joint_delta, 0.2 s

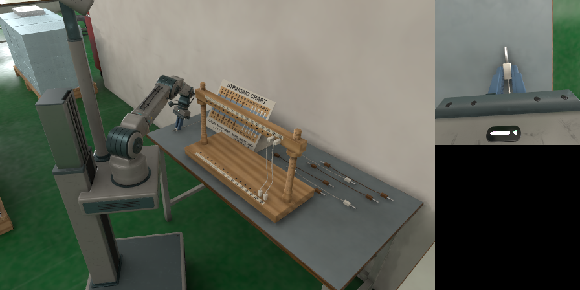R joints -61 72 13 52 -1 73 36, 262 592 17, -29 -18 -94, -53 85 1, 13. Torso joints 475. Base. Camera 285 -1073 977, 11 83 -55, 99 -13 0

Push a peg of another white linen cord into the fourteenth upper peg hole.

R501487500514502498505487
